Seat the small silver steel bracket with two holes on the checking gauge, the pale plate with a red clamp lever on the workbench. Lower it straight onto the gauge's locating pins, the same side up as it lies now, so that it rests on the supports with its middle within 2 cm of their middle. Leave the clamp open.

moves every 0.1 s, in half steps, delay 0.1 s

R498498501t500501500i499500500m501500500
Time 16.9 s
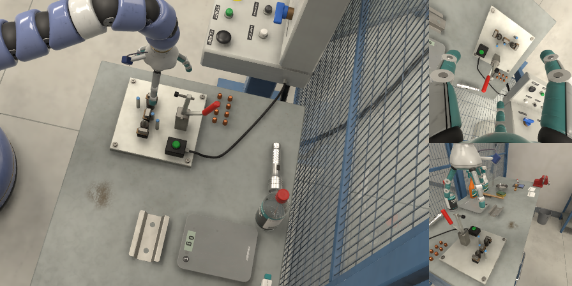C566 R503858457500600500519500598142t500418647i571541647m429541647e439789442

R496504493502504499500t500512500i490494500m510494500
R491512477504512499500
R487522462507518498500t500511500i491495500m509495500
R485528453509524498500t500507499i491495499m509495499e490570430
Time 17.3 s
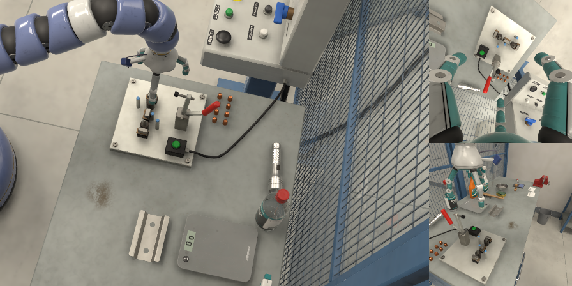C566 R503859454501600501523498597124t500430647i561535647m439535647e438793438

R484536447511528497500t500506500i491495500m509495500e485564418
R488538441513530497500t500505500i497498500m503498500
R487540437514532495500t500506500i497498500m503498500
R488546433515534496500t500503501i489494500m511494500
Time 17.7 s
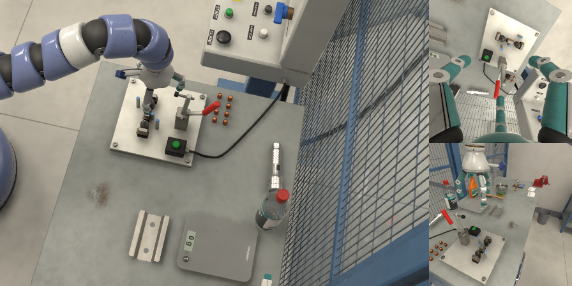C566 R501865446503600507537493592110t500437647i554531647m446531647e435804426

R489546427514538493500t500499500i498499500m502499500e467560408
R485548426514538493500t500501500e460556410
R482548422514540493500e453560414
R478548421515542491500
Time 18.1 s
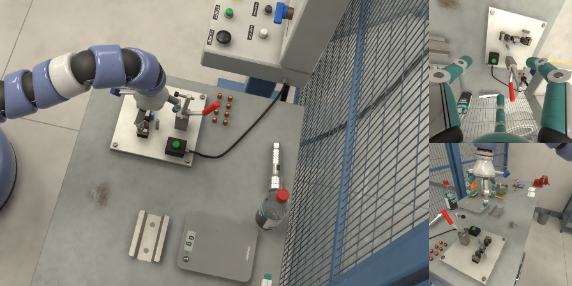C566 R499873434508599513554485583104t500439647i551530647m449530647e429815414

R480546423515542489500
R482548423513542489500
R482546422514542487500
R481550417511542488500
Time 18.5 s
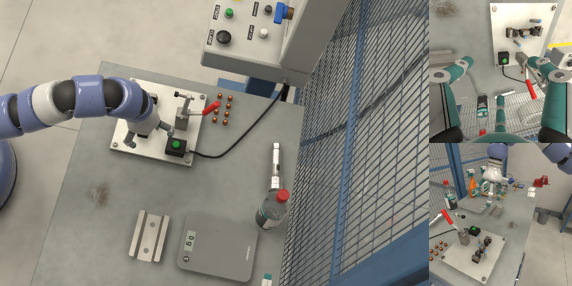C566 R497880423518597517570476568104t500440647i552530647m448530647e421829407

R481550419511542488500
R482550422509542488500
R484548424510540486500
R483550428508540485500e462582528
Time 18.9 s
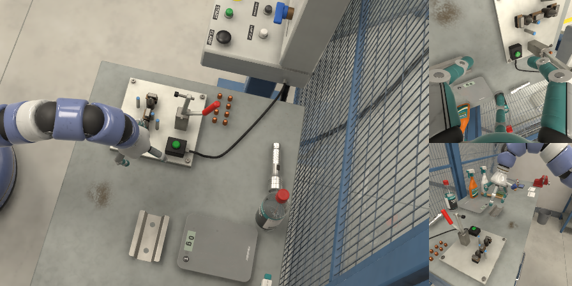C566 R494888410528594517581467549105t500440647i552530647m448530647e413843408

R481548425506540485500e466576531
R480556423506542485500e467580533
R477558416504546484500
R474564413504546484500
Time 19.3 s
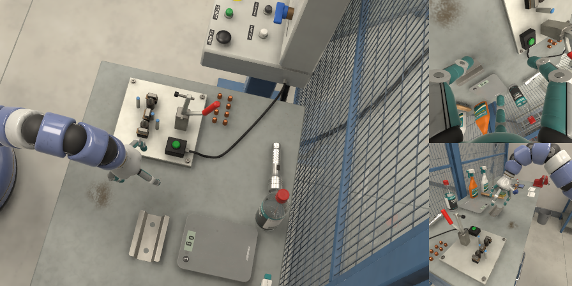C566 R492895398539591514586458529105t500440647i552530647m448530647e407854412

R473566409502548484500
R477564410502548482500
R480562406500548482500
R481560411498548481500
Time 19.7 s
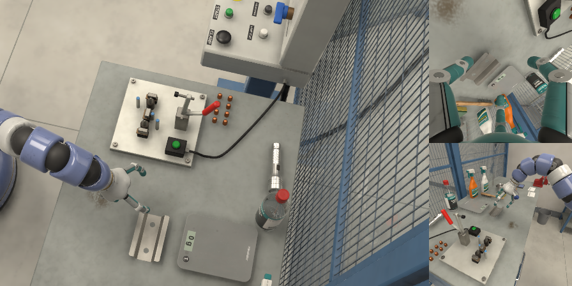C566 R488905383549587505587450506105t500440647i552530647m448530647e402866415

R485554418498546481500
R486546431498540483500
R489534446497532487500
R492522465496522491500
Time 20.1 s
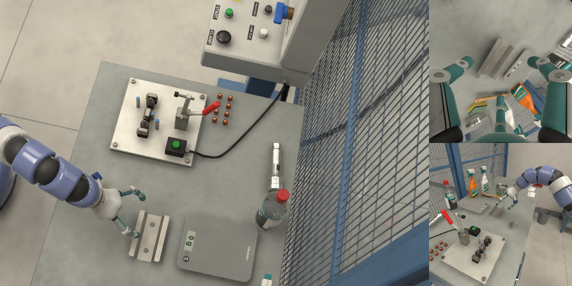C566 R486913371556582493581443488105t500440647i552530647m448530647e397875416

R496512483
hold
R498500500
hold
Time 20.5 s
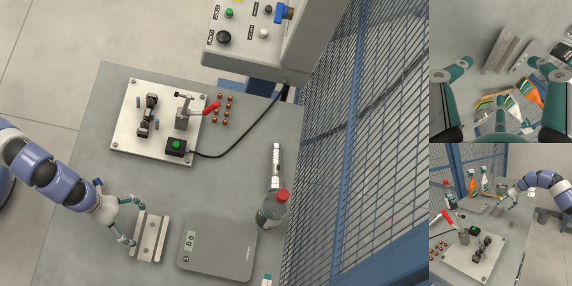C566 R486915368558581489579441484105t500440647i552530647m448530647e396878417

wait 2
R499498504
R499496506
hold
R497496505
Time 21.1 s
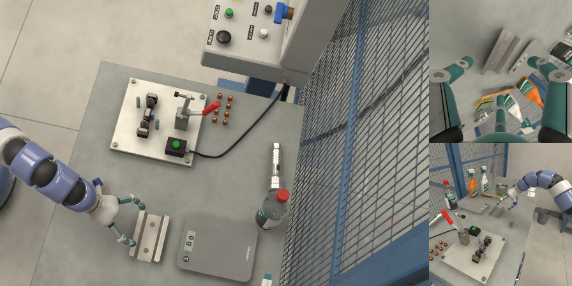C566 R486915368558581489579441484105t500440647i552530647m448530647e396878417

hold
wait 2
Rt500506500
Rt500528500
Rt500520504
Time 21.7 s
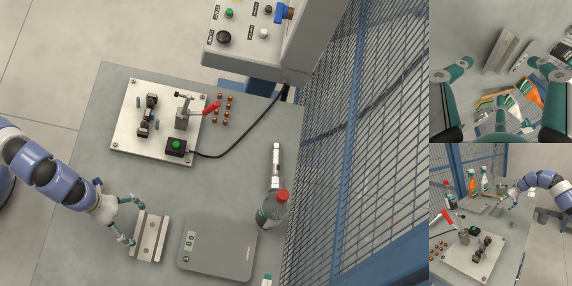C566 R486915369558581489579441484103t500443647i552530647m448530647e396878418

Rt500518503
Rt500518501
Rt500522498
Rt500523497
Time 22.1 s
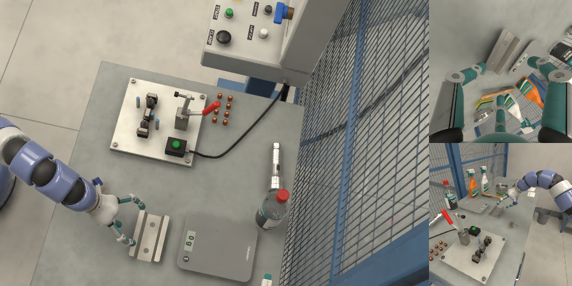C566 R486915369558581489579441484084t500470650i552530647m448530647e396878418

Rt500514497
hold
hold
R499520504500502500500
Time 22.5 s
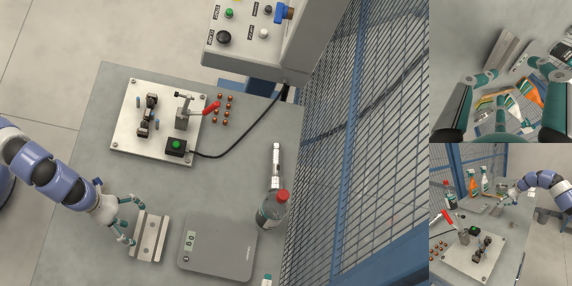C566 R486915369558581489579441484072t500488647i552530647m448530647e396878418

R499544506
R497570505
R494582507
R495582503
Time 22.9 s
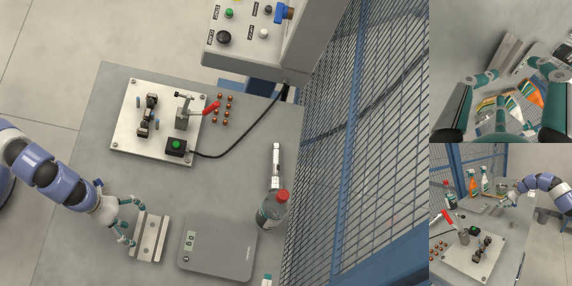C566 R486922369557581489580442484072t500488647i552530647m448530647e394883418

R500576500
R513560499
R526542496
R534522496
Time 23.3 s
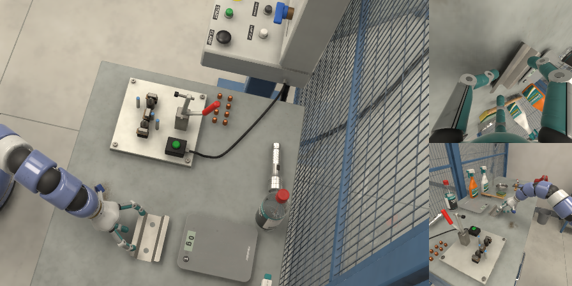C566 R486933369557581488579442484072t500488647i552530647m448530647e393888416

R532508495
R523500497
hold
hold
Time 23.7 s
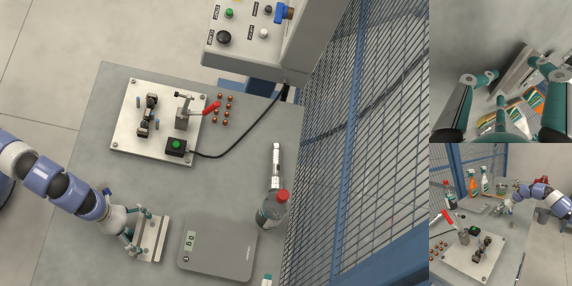C566 R491936368557581488579442484072t500488647i552530647m448530647e395888412

hold
hold
hold
Rt500511496i492495500m508495500
Rt500527482i481489500m519489500
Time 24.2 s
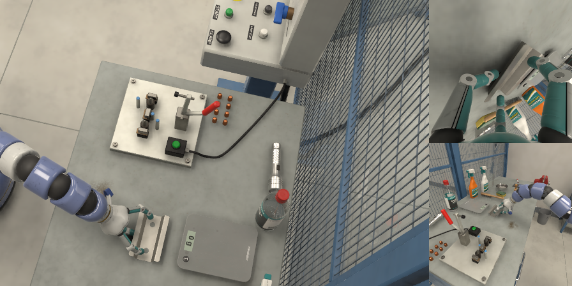C566 R492936368558581488579441484070t500490646i551530647m449530647e395888412

Ri483490501m517490501
Rt500523480i485491501m515491501
Rt500518481i486491500m514491500
Rt500518482i486489499m514489499
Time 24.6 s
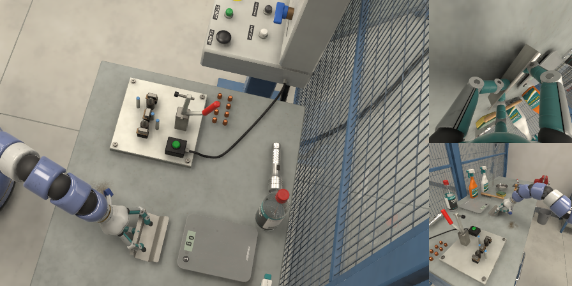C566 R492936368557581488579441484047t500512632i534523648m466523648e395888412

Rt500518479i489488499m511488499
Rt500516481i495488499m505488499
Rt500512488i498488500m502488500
Rt500508491i500488500m500488500
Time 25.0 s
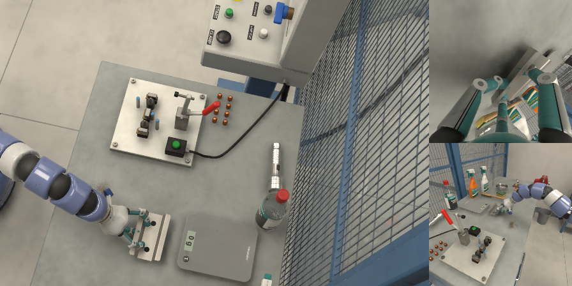C566 R492936368557581488579441484044t500513633i531524649m469524649e395888412

hold
hold
hold
hold
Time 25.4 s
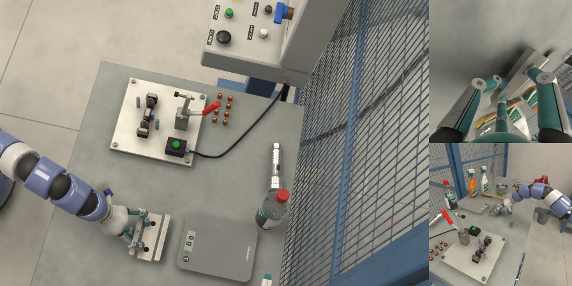C566 R492936368557581488579441484042t500511634i531522649m469522649e395888412

hold
R497474503
R497448503
R499414504e514450510
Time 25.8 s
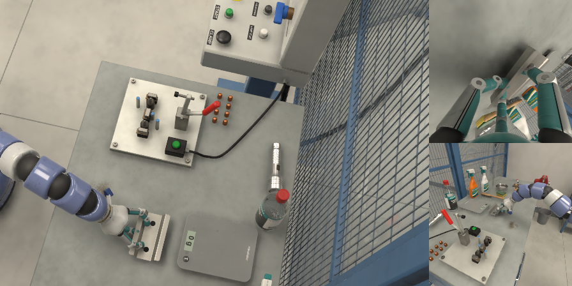C566 R492933368558581488579441484042t500511634i531522649m469522649e395887412

R501396513e521438515
R500392543
R495400579
R488424618
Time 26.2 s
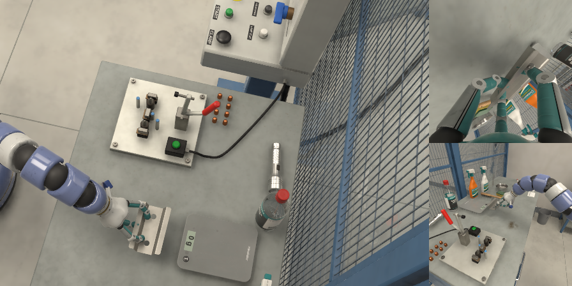C566 R492918372558581488579441484042t500510634i531522649m469522649e398878418

R483452644
R482482656
R485498655
R486506657
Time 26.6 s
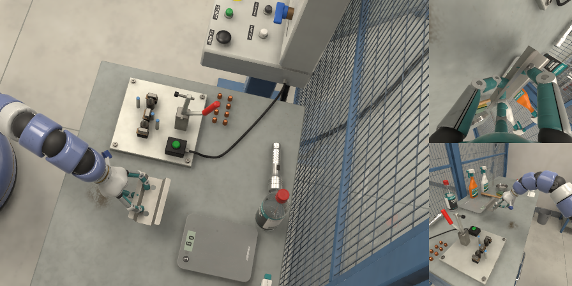C566 R490913394558581489579441484042t500510634i531522650m469522649e396875438

R490502658
R490500658
R488500658e463492610
R486502657e459492607
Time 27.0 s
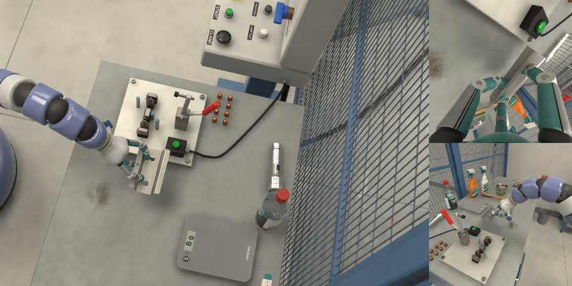C566 R489913417558581489579441484042t500510634i531522650m469522649e392876456

R483502661e457492607
R480504664e458498603
R480504664e460498597
R481502652
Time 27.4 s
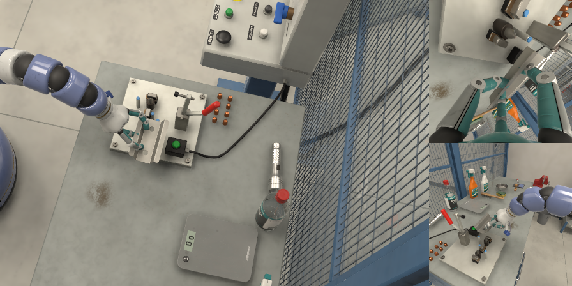C566 R487914442557581488579441484041t500510634i532521650m468521649e386874472

R483500636
R488498608
R490498582
R495498554
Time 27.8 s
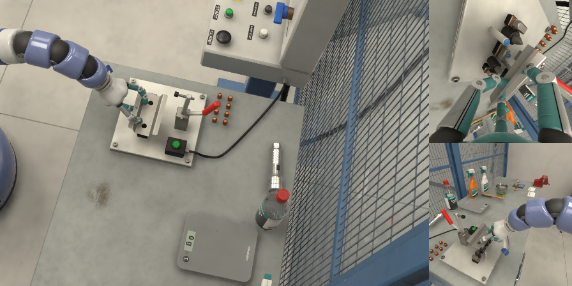C566 R486914460557581488579441484041t500510634i532521650m468521649e382874482

R496498534
Re503514505
hold
R499496504
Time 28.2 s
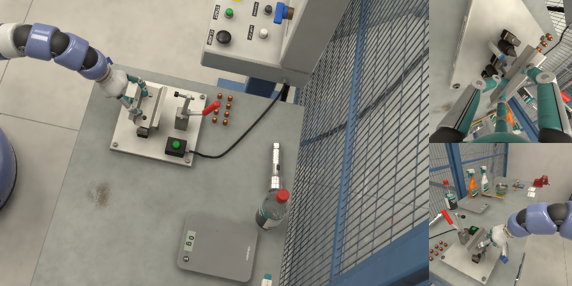C566 R486914464557581488579441484042t500510634i532522650m468522650e382875484

hold
hold
hold
R498500501499500496500
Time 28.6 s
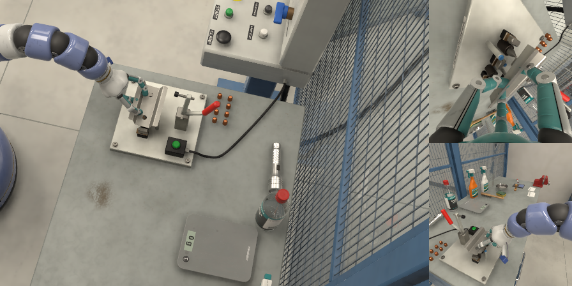C566 R486914464557581488579441484042t500510634i532522650m468522650e382876483

R498506500500500492500
R499510498498500489500
R499512498497498487500
R499514498497498485500
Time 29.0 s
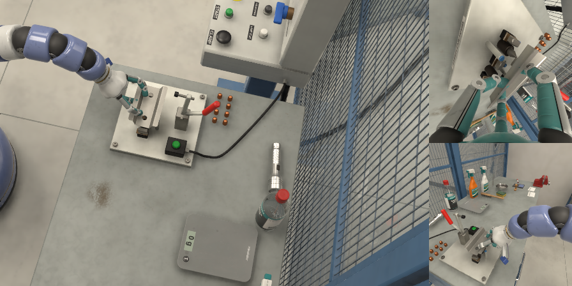C566 R486916464561578488577438484041t500510634i532521650m468521650e380878484

R497514497497500487500
R496516499
R498512500
R500512500
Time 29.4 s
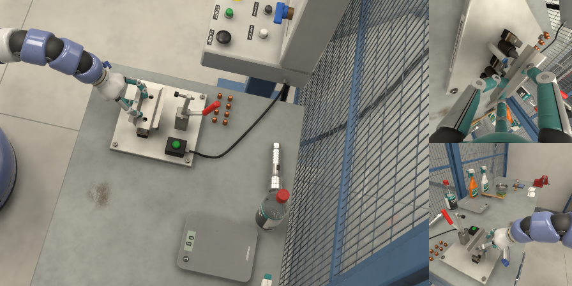C566 R486918464565575487574434485042t500510634i532521650m468521650e377882484

R500512500
R500512500
R500512500
R500512502
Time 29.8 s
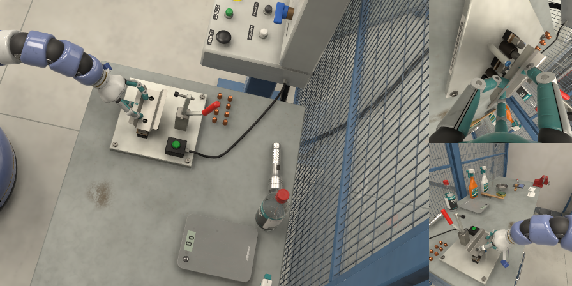C566 R486920463565575487573434485042t500510634i532522650m468522650e376883484

R500514502
R497514503
R498514501
R500516502
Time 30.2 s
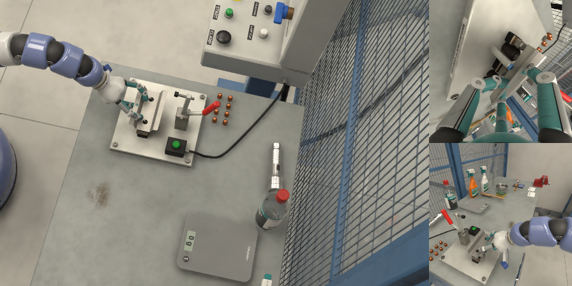C566 R486922464565575487573434485042t500510634i532521650m468521650e376884484

R502514500
hold
hold
hold
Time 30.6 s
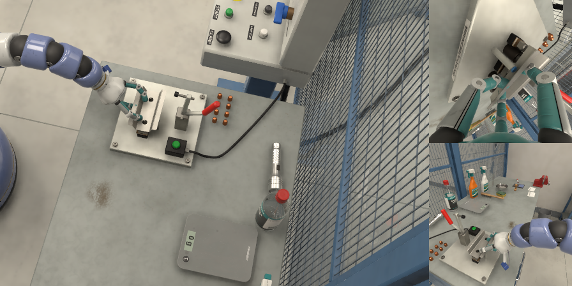C566 R486923464566574487573433485042t500510633i532522650m468522650e376885483

R504506501500500502500
R501506502501500504500
R501506502501500506500
R500506502501500506500
R500504502501500506500
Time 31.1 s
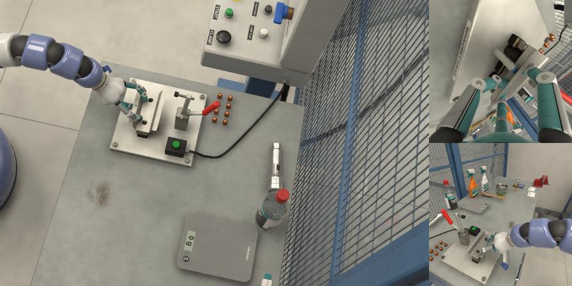C566 R486924463564576487574435485042t500511634i532522650m468522650e376885483

R500504502
R500506502
hold
hold
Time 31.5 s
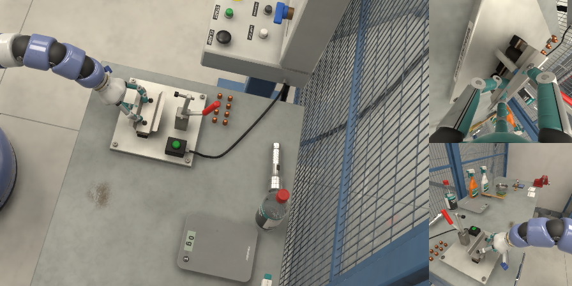C566 R486925464563577487575436485043t500511633i532522650m468522650e377885483

hold
hold
Rt500503496i498495500m502495500
R500502502500500502500t500501499i500498500m500498500
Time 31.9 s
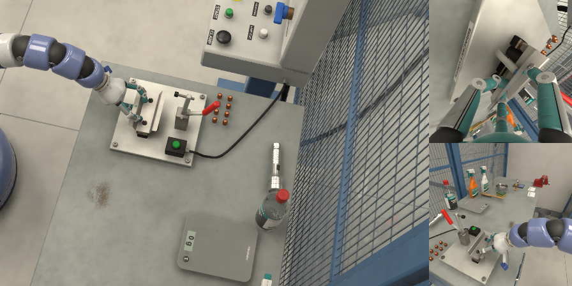C566 R486925464563577487575436485042t500510633i532522650m468522650e377885483

Rt500499500i501501500m499501500
Rt500497500i503502500m497502500
Rt500493501i505502499m495502499
Rt500466508i514504497m486505497
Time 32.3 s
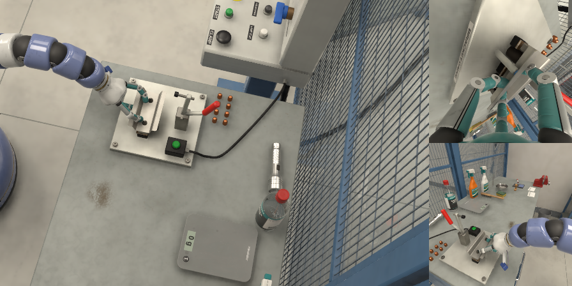C566 R486925464562577487576437485044t500507633i533524649m466524649e378885482

Rt500454511i525509495m476509495
Rt500459510i521508497m475509495
Rt500476505i519507498m478508496
Rt500488502i501500500m499499500
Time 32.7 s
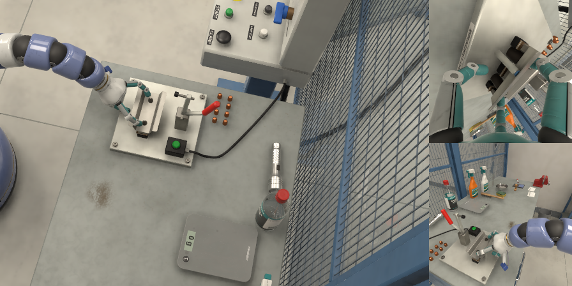C566 R486926464562577487576437485097t500461646i555532646m442533645e378885483

Ri492496501m510495502
Ri488494501m516492502
Ri488494500m514493501
Ri490494500m512494500
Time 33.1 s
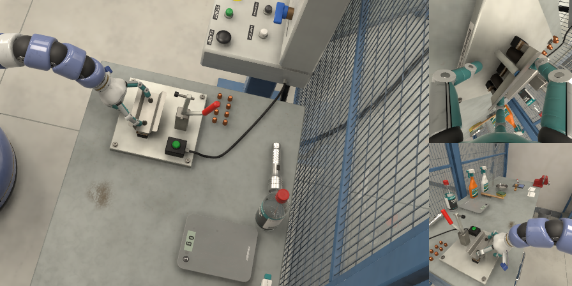C566 R486925464562577487576437485085t500456646i546527647m454527646e378885483

Ri493496500
Rm505496500
Ri497498500m504497500
Ri497498500m503497500
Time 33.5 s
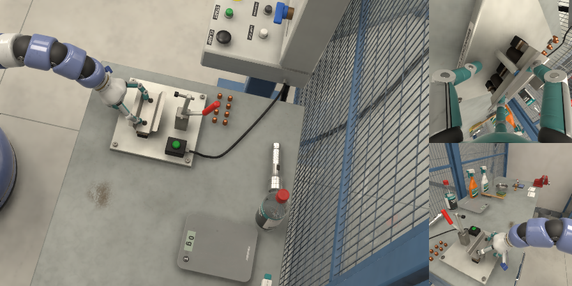C566 R486925464562577487576437485076t500455646i541524647m460524646e378885482

R498494501i497498500m503497500
R498478501i497498500m503496500
R496458501i498498500
R495434503
